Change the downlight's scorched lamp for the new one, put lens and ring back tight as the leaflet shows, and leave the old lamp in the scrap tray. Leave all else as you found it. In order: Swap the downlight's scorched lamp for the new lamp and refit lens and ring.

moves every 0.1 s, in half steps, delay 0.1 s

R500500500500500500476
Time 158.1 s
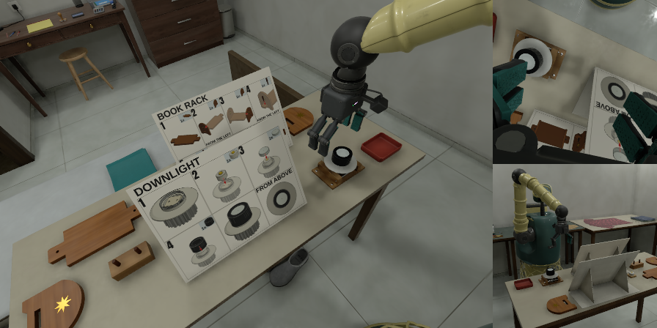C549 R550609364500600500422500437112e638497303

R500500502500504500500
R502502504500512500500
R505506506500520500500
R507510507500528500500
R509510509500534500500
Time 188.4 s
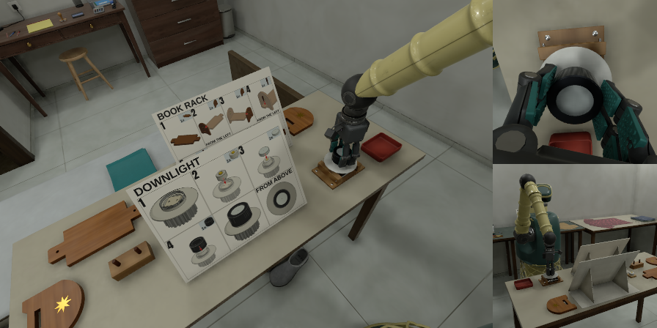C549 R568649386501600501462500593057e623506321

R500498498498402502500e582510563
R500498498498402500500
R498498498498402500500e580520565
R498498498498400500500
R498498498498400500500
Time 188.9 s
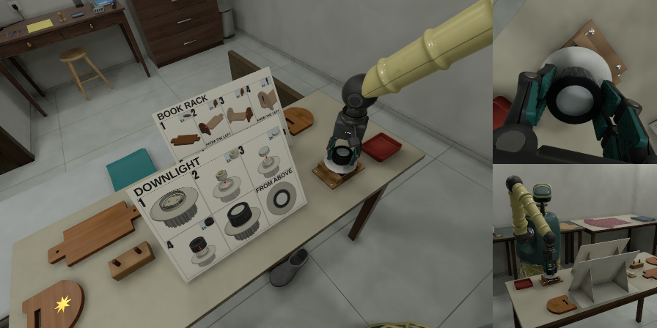C549 R568649386500600501403500525057e642510337

R498498498498402500500e572536566
R498498498498402500500
R498498498498402500500
R498498498498402498500e562548563
R498498498498402498500
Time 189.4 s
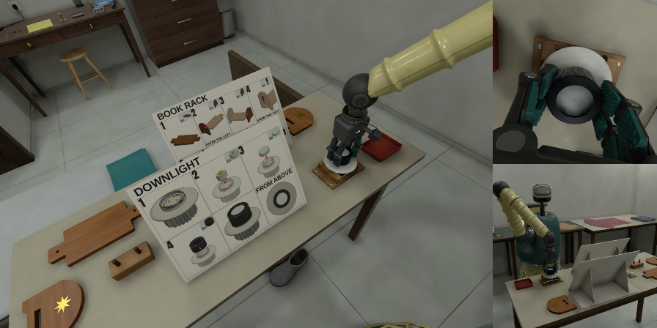C549 R568649386500600501422500437057e660521353

R498498498500402500500
R498498498500402500500e549552550
R498498498500402500500
R500496498500402500500e540552543
R500496498500402500500
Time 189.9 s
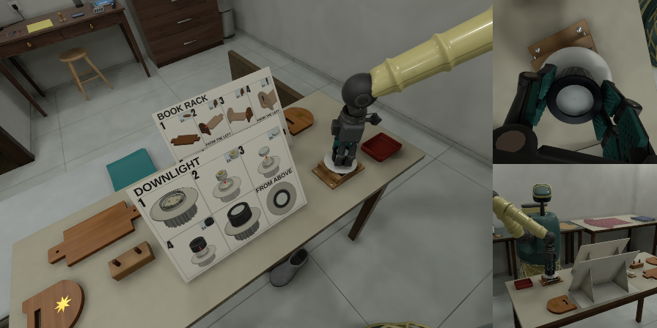C549 R568649386500600500505500400057e672534366

R498496498500402500500
R498496498500402500500e529548534
R498496498500402500500
R498496498498402500500
R498496498498404500500e523544528
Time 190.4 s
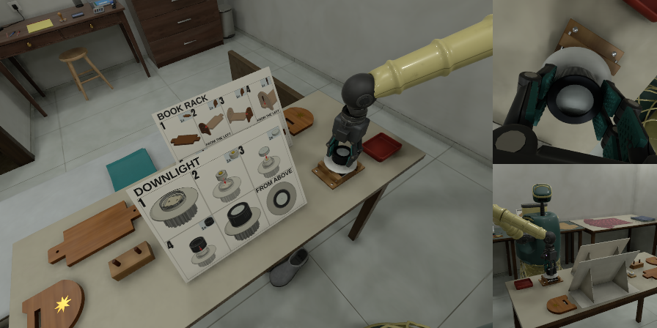C549 R568649386500600501583500444057e679546375

R498496498498402500500
R498496498498402500500
R498498498500402500500e514538521
R498500498500402500500
R500502500500402500500
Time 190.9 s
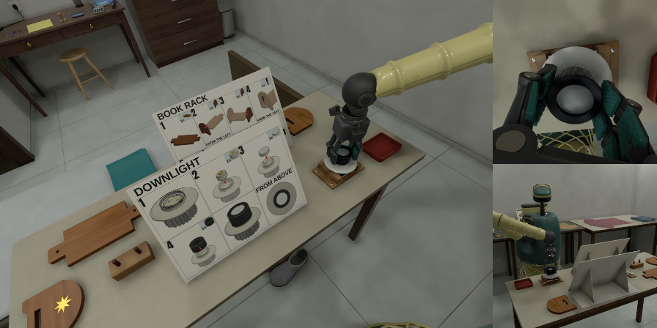C549 R568649386500600500594500534057e683557381

R498500498500404500500e509532515
R498500498500406500500
R498498498500422500500
R498498498500444500500e505518510
R498498498500470500500
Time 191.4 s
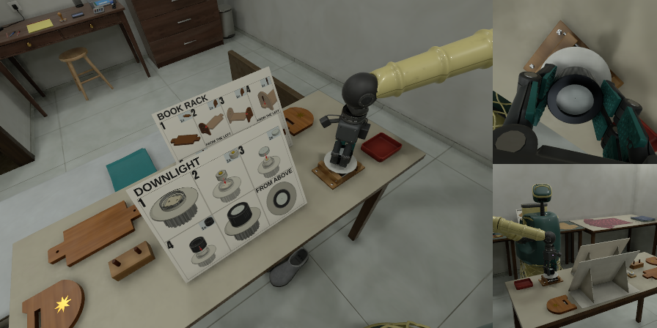C549 R568649386500600501544499590057e685563384

R498500498
hold
hold
R498498498
R500494498
hold
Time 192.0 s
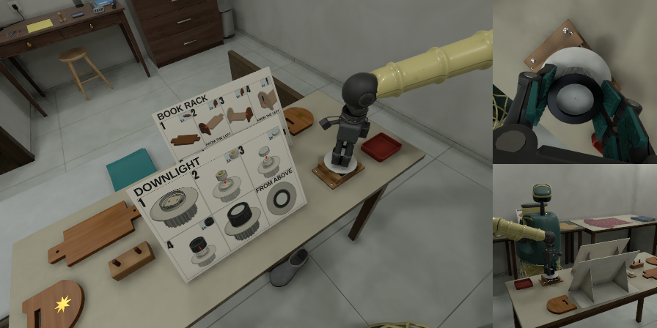C549 R568649386500600500540500592057e685564384

R500494498
hold
R498498500
hold
hold
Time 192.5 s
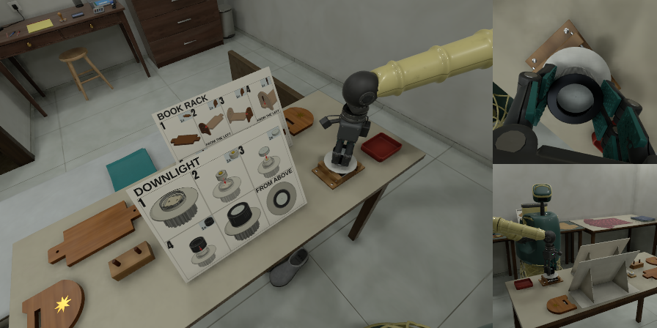C549 R567648385500600500540500591057e685563384

R500498500500490500500
R502498502500480500500
R500498502500478500500
R500496500500480500500
R500494498500484500500
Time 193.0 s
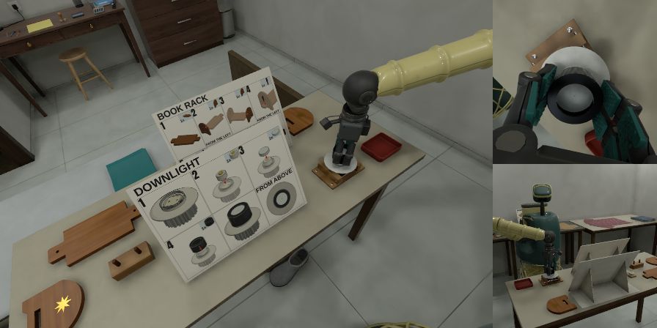C549 R568647386500600500528500596057e685564384

R500492498500486500500
R500492500500488500500
R498492500500490500500
R498496500500494500500
hold
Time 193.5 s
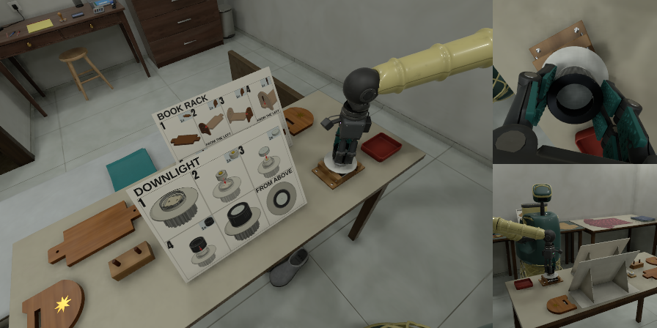C549 R568646386500600500516500599057e686564384

hold
hold
R500488498
R500480498
R500476498
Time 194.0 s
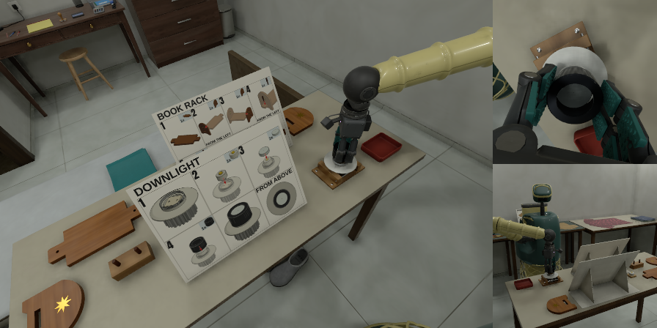C549 R568644386500600500516500599057e686564384

R500478498e504500498
R500478498
R502478500
R505482512500504500500
R508488527500510500500
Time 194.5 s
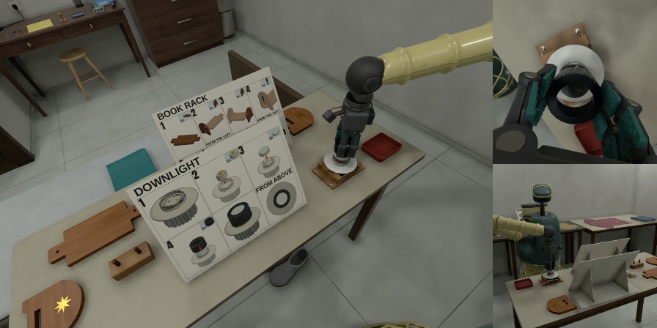C549 R568638387499600500517500599057e688563383

R512494543500520498500
R515494553500526498500
R519496557500528500500
R523500556502528500500
R523506558502528500500e516514503
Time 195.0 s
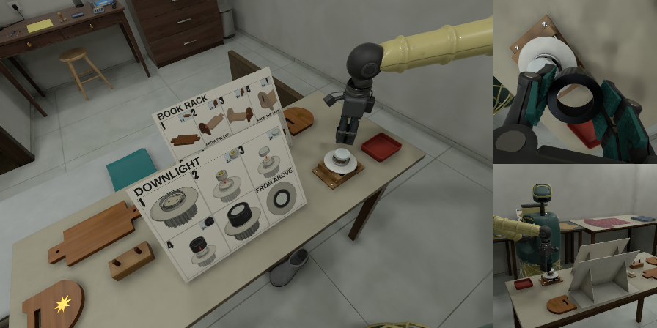C549 R573637401500600500539500592057e691564382

R521508556502528500500
R521510556500530500500
R519510555502530500500
R517510553502528500500
R517512553502528500500
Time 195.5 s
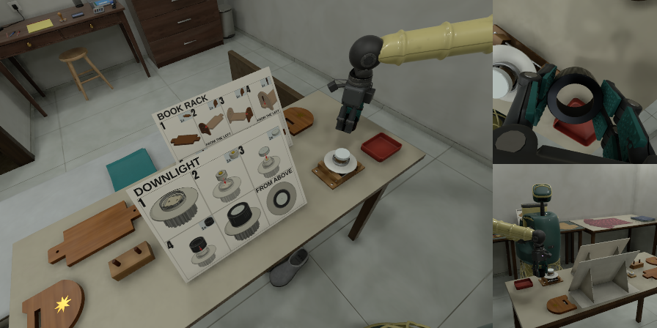C549 R578640416500600500563500578057e693567383

R519510555500530500500
R519510555500530500500e503512506
R519514553502528500500
R516522549502524500500
R513536539500520500500
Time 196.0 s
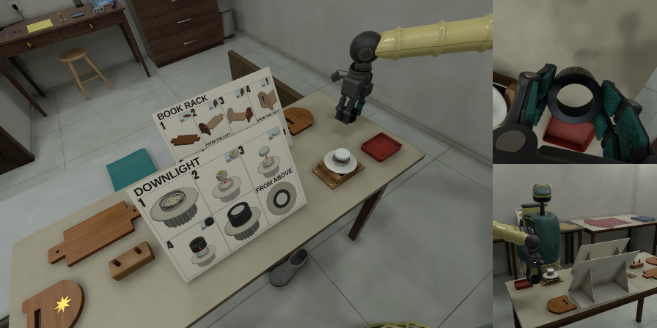C549 R583644431500600500581500558057e693569385

R513548531500518500500
R510558525502514500500
R506556518502508500500e497524510
R503548508502504500500
R500538504
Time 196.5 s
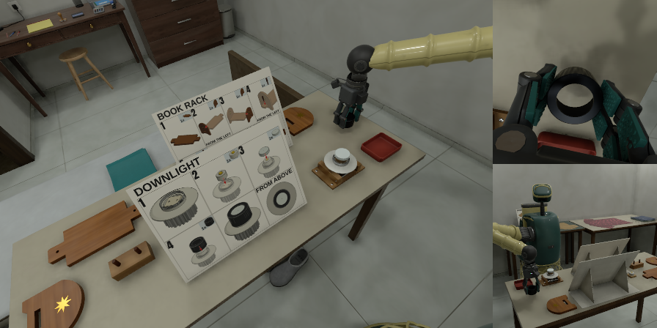C549 R586659438500600500587500549057e692574387

R500524500
R498514498500500500500
R498506498
R500504498
R500502500
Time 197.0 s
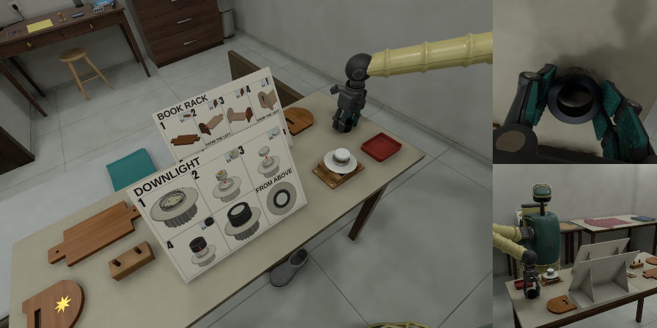C549 R586663438500600500587500549057e691576388

R500502500
hold
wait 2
R498502498
hold
hold
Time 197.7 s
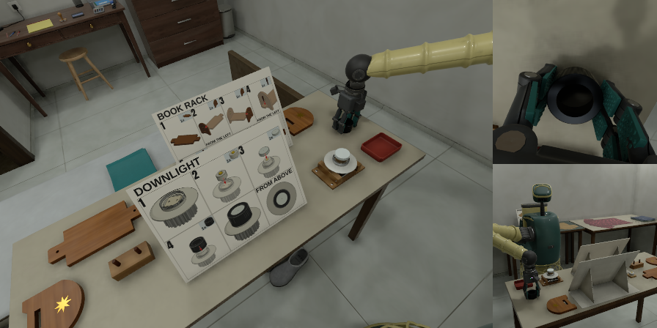C549 R586664438500600501587500549057e691576388

hold
R500502498498500500517
hold
R500500500
hold
hold
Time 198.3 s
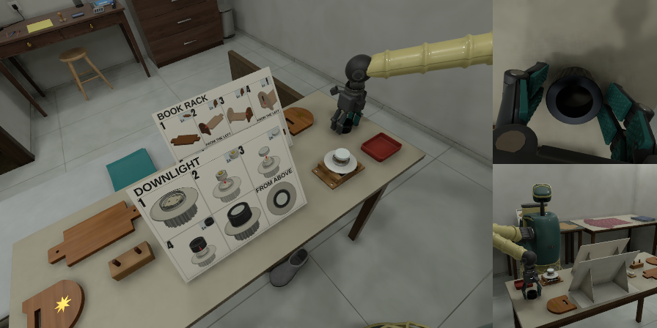C549 R586664438500600500587500549074e691576388

hold
R500484500
R500468500
R498452496
R495444490e505484492
R494444480
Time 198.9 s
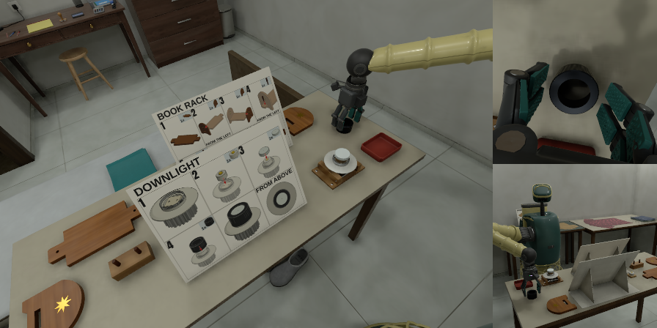C549 R586656437499600500587501549074e692573386

R491448469
R487450461
R482452457
R482458453e499482492
R480462450
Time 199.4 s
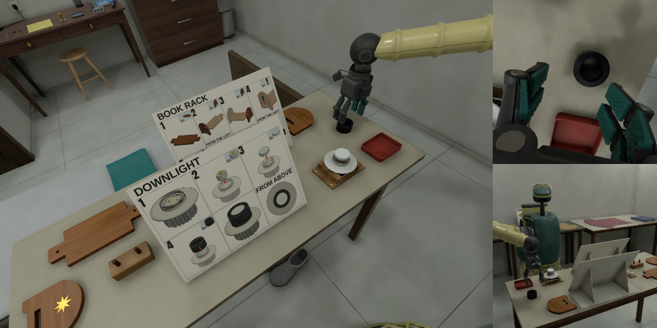C549 R582643428499600500587500549074e693567383

R479474444
R477486440
R476494438e492488497
R478498438
R478498438500500500500
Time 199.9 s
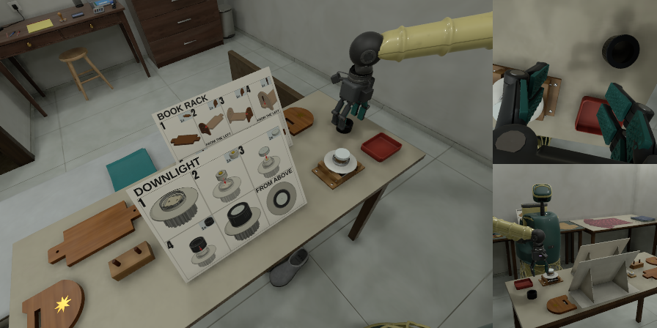C549 R577638412500600500587500549074e692562381

R478496438
R478494436e490488495
R480496435
R481502439
R481508443
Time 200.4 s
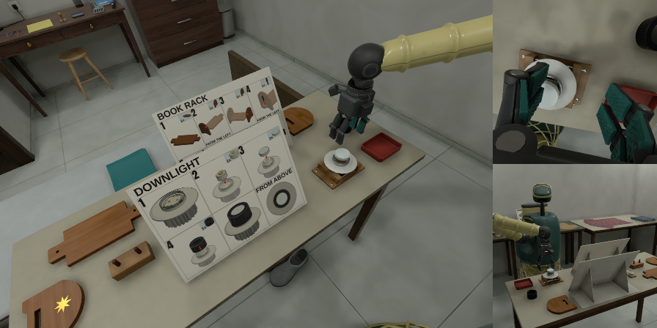C549 R571637395500600501587500549074e688558380

R484524451
R487538463
R492540481e487512511
R497534494
R500520500
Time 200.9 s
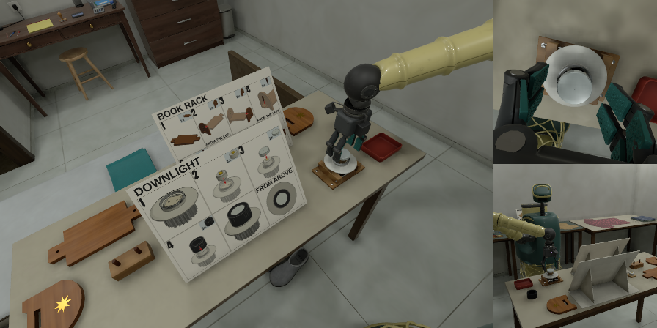C549 R568645385500600500587500549074e684558381

hold
hold
hold
hold
hold
R500496500500500500467
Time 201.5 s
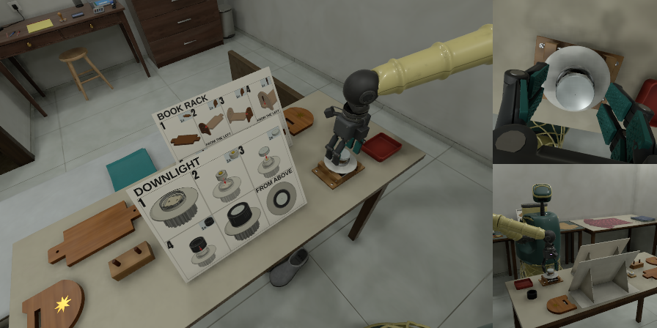C549 R568647385500600500587500549074e684558381

hold
R498496500
hold
hold
R500500500500500500496
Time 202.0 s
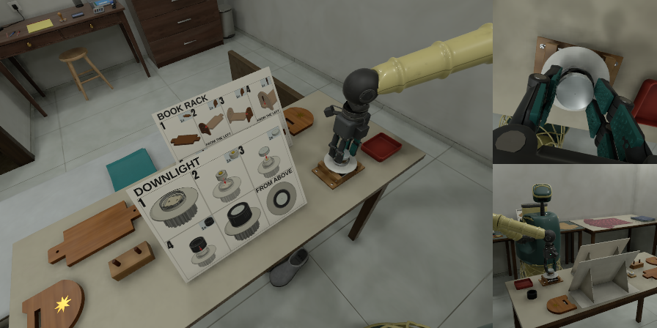C549 R568646386500600500587500549044e684558381

hold
hold
R500496500
R500492500
R500486500
R500484500
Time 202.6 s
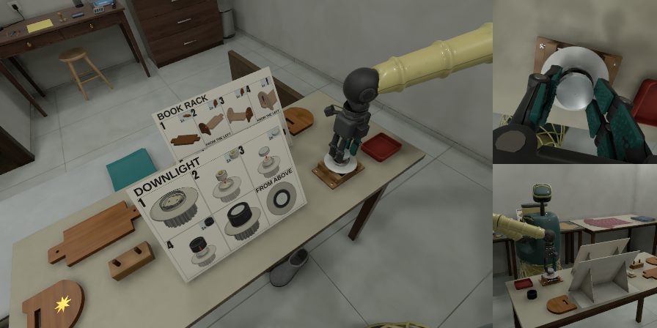C549 R568645386500600500587500549043e685558381

R500484500
R498486500
R500484500
R500484498
R500486498
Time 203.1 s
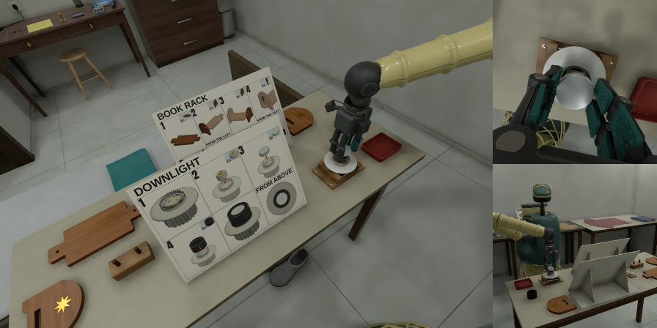C549 R568641386500600500587500549043e685556380

R500490498
hold
hold
hold
R497500512
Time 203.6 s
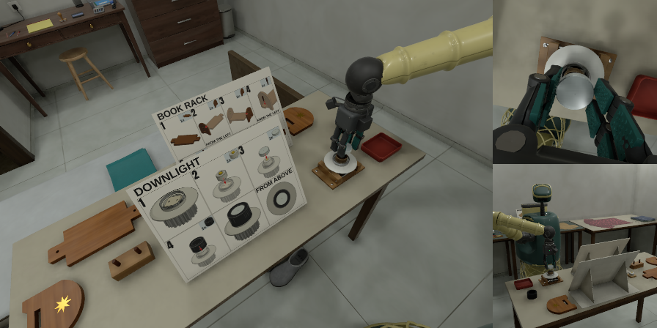C549 R568639386500600500587500549043e686556380

R496500528
R494502549e495514510
R495502561
R494502565
R495504563
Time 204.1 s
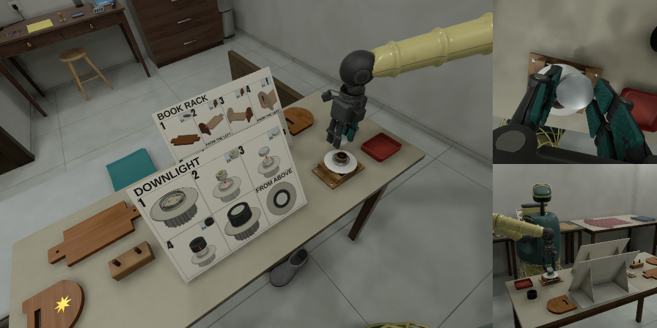C549 R567640399500600499587501549043e683559382

R495510561
R493516559e485516511
R491526555
R490534551
R492538545
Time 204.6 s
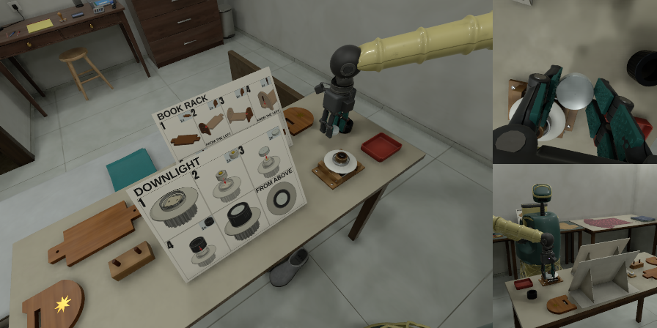C549 R565646415500600499587500549043e679563385

R493544537
R496552522e489524515
R499554510
R500548502
R500536500
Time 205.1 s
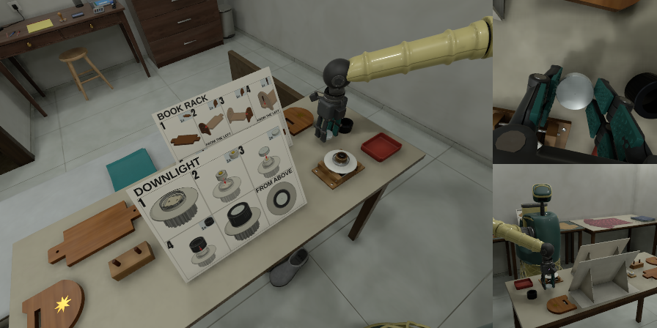C549 R564659421500600500587500549043e675568389

R498524498
R500514498
R500508500
R500506500
R500508498
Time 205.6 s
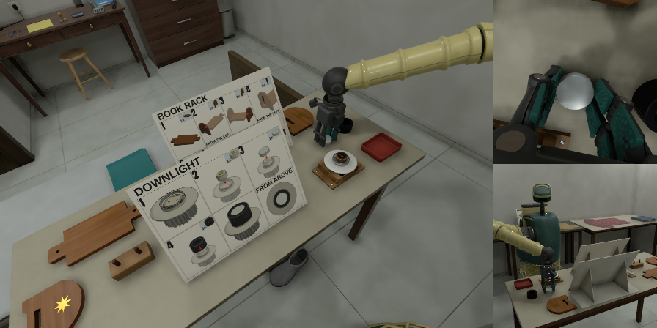C549 R564664421500600500587500549043e674570389

R500508498
hold
R500500498
hold
hold
R500500500500500500515
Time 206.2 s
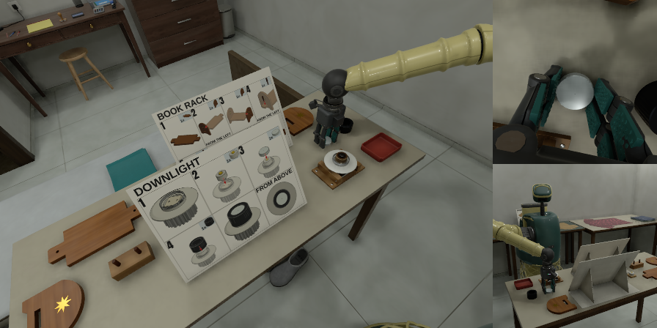C549 R564665421500600500587500549043e674570389

hold
hold
hold
hold
hold
R500486498e504500500
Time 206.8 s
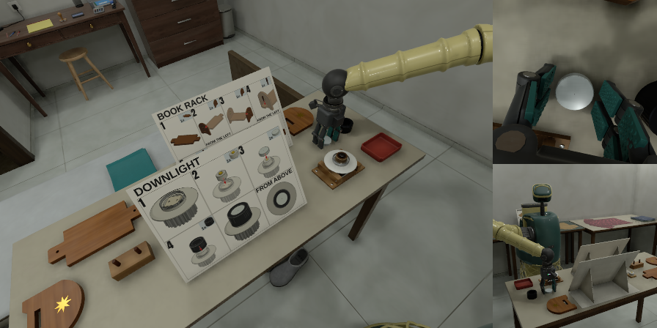C549 R564665421500600500587500549059e674570389

R500470498
R500456496
R499446492
R501444484e511482489
R502446474
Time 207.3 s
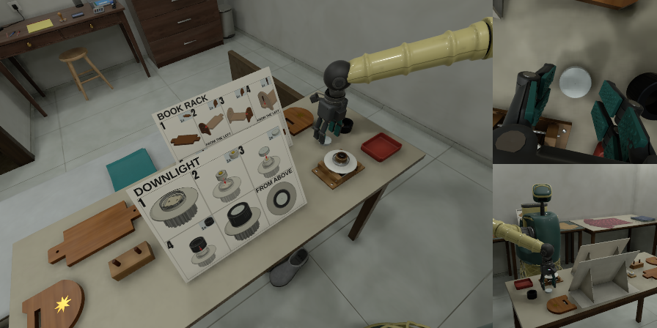C549 R564655420499600500587500549059e677566387

R503450466
R503454462
R504466453
R506478449
R507488445e515492493
